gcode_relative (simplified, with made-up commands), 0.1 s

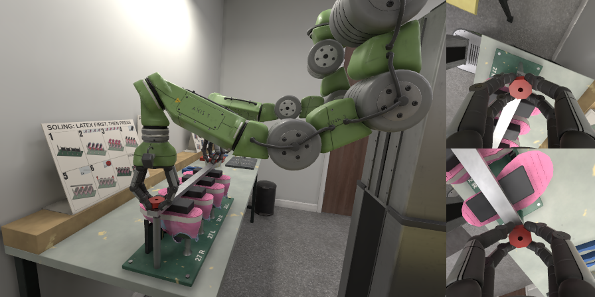R 492 -238 992, 0 0 -100, 88 -48 0, 13, tips 18 -16 145, 18 13 145, -18 15 146, -18 -13 145. L 488 227 993, 0 0 -100, 94 34 0, 13, tips 19 14 146, 18 -16 145, -18 -14 146, -18 15 146. Base. Camera 224 638 1219, 24 -95 -18, -97 -25 5

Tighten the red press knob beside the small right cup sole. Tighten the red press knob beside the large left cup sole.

T1 G91 G1 X0.0 Y0.0 Z0.0 A0.0 B0.0 C-1.8 S0.4
T2 G91 G1 X0.0 Y0.0 Z0.0 A0.0 B0.0 C0.0 S0.5
T2 M100 (middle) 0.0 0.0 -1.0
